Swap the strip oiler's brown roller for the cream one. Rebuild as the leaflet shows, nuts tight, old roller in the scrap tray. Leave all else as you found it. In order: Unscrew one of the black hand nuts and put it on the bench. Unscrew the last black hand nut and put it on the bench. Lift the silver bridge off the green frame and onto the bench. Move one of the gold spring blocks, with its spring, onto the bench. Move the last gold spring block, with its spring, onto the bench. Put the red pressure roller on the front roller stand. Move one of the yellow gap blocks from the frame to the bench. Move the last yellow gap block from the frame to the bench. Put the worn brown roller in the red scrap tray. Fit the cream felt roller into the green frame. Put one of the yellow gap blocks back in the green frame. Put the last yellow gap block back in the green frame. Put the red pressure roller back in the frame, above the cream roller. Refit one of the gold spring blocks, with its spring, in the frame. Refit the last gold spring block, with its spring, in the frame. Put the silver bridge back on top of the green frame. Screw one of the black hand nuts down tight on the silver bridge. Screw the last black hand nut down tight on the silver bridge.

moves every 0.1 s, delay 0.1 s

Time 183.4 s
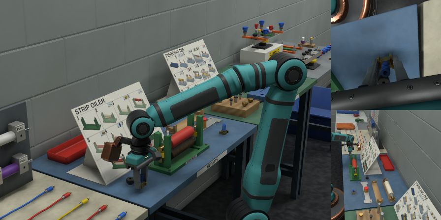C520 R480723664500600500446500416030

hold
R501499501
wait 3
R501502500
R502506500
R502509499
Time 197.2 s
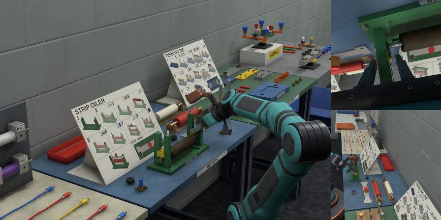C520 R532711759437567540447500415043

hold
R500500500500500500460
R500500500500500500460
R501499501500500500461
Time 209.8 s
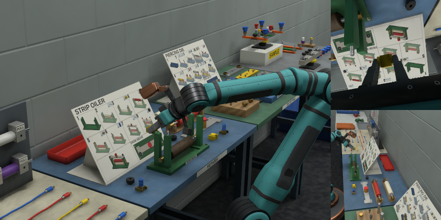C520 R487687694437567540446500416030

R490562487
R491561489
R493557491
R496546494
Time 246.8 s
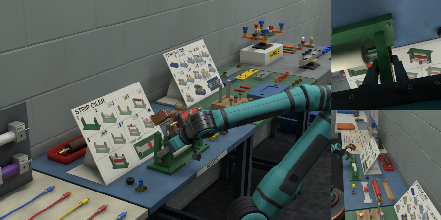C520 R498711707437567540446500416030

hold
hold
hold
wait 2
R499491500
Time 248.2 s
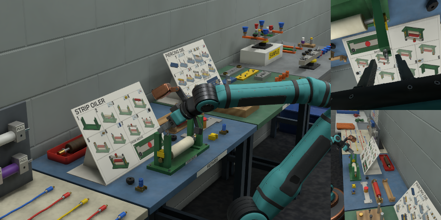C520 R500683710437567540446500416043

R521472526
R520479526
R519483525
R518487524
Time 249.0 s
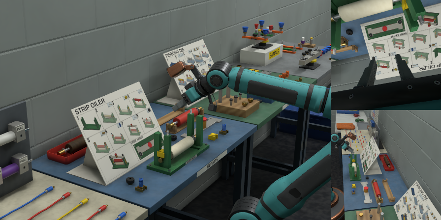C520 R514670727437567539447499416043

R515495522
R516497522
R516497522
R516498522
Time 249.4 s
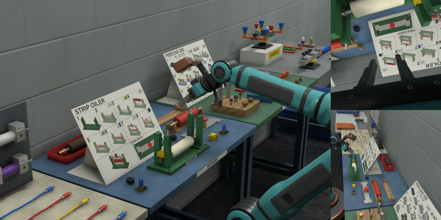C520 R520669735437566540447499416043

R515499522
R516499523
R516500524
R517500524
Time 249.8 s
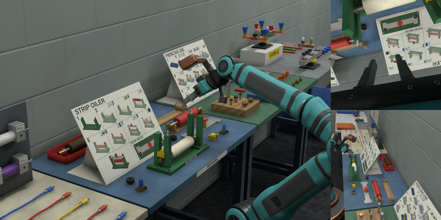C520 R525669743437566540446499416043

R517500524
R519502526
R521506528500500499500
R522508530
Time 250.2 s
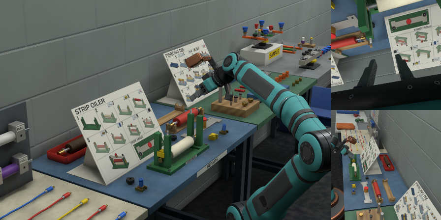C520 R532669751436566540447500415043

R523514532
R526525535
R527538537
R525549534
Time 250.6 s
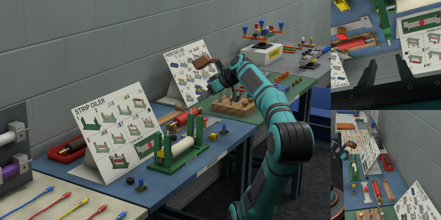C520 R540677764437566540447500415043

R522556530
R520560525
R519560524
R519559523
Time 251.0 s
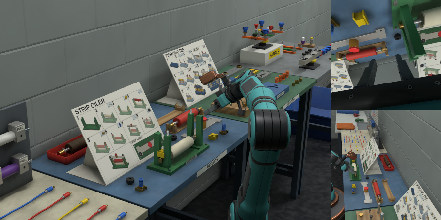C520 R548698774437566540447500415043

R517553521
R514541517
R509527511
R505513505
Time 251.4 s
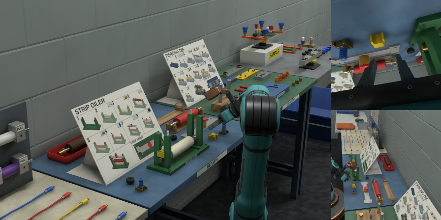C520 R552714780437567540447500415043

hold
hold
R501499500
hold
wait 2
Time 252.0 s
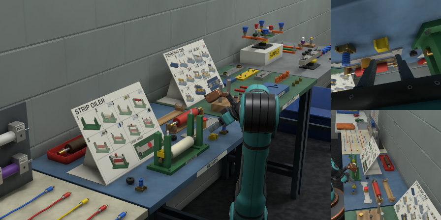C520 R553715780437567540446500416043

R502499501
hold
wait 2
R501504500
R501509500
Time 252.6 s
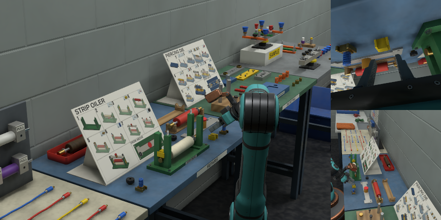C520 R553715781437567540446500416043

R501517500
R501522500
R501522500
R501517500
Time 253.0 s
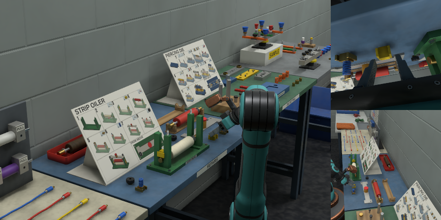C520 R553723780437567540447500416043

R501509501
hold
R501500500
hold
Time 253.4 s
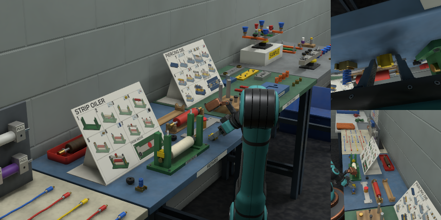C520 R553725781437567540446500416043

R501499500500500500460
R501499500500500500460
R501500500500500500461
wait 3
R501491499
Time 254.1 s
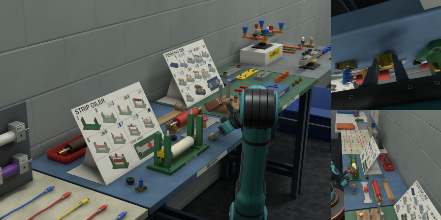C520 R553725781437567540446500416030

R501481498
R502465490
R503453482
R503445472
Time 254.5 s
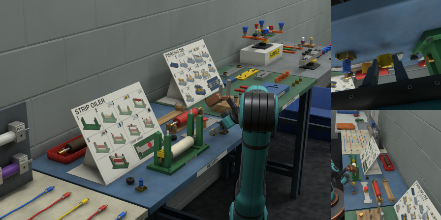C520 R554715778437567540446500416030

R501443468
R494444466
R485448469
R476457476
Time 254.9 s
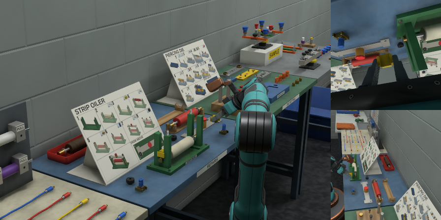C520 R552695766438567540446500416030

R470467483
R467475488
R465483492
R465490495
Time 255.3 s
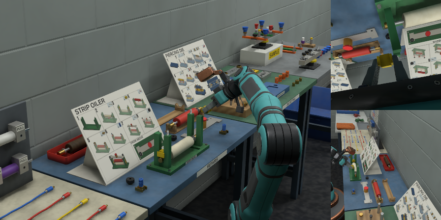C520 R540685760438568540446500416030

R472500497
R483510499
R492513500
hold
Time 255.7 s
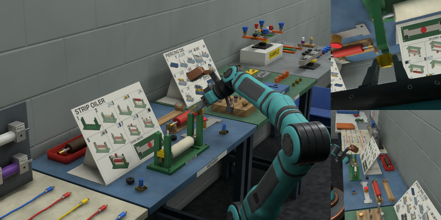C520 R532687759437567540446500416030

hold
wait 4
R500500502
hold
hold
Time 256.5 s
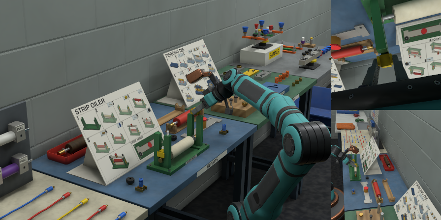C520 R532687759437567540446500416030

R501500501
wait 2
R501501501
R501503501
R501505501
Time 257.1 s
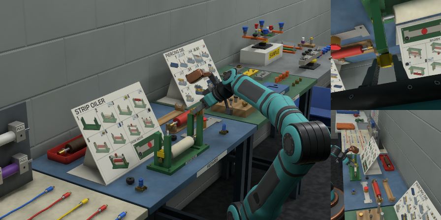C520 R532688759437567540446500416030

R501506501
R500505501
hold
hold
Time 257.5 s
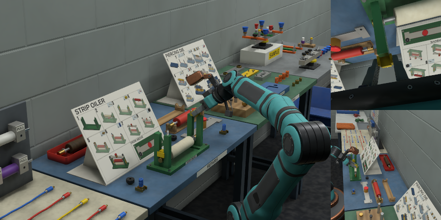C520 R532690760437567540446500416030

R501499500
hold
R501501501
R501507501
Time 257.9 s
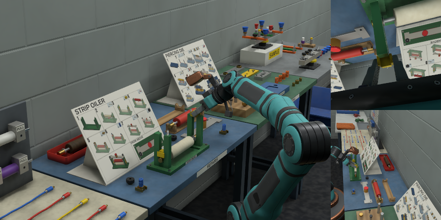C520 R532690759437567540446500416030

R501516501
R501526501
R501534501
R501539501
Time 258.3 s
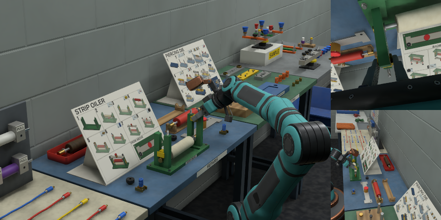C520 R532698760437567540446500416030

R500538500
R500531500
R501522500
R501512501
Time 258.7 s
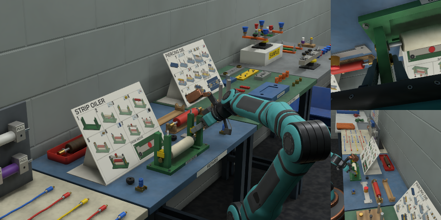C520 R532710759437567540447500415030

R501505501
hold
hold
R501500501500500500500
hold
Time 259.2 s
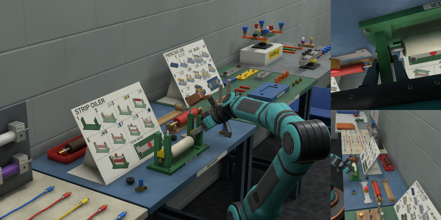C520 R532711759437566540446500416030

hold
hold
R500500501500500500513
hold
hold
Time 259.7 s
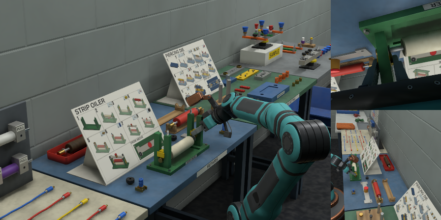C520 R532712759437566540446500416043

R501499500
hold
hold
hold
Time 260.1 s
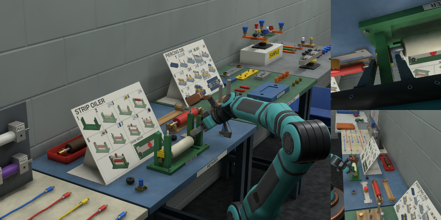C520 R532711759437566540446500416043

R501492501
R501483501
R501469501
R500459501
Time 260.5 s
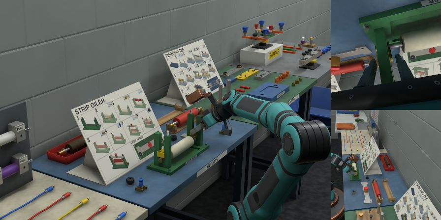C520 R532706759437566540446500416043

R500452501
R501451502499499499515
R502456507499496498500
R504465515498491497500
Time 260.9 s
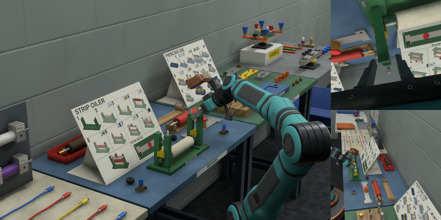C520 R532689760437567539448500415043

R508480528497483494500
R511493540496475491500
R512502549495470489500
R510506551496468488500
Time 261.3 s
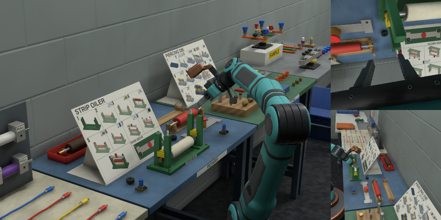C520 R535684772437575519472501404058

R507510550497467487500
R503513549499467487500
R498516549500467487500
R493519548501467487500
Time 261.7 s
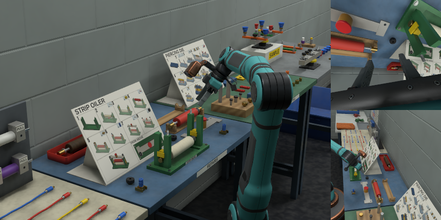C520 R537689790447585494513501401058

R489522547503467487500
R486523547505467488500
R485523547506468488500
R485523548507468489500
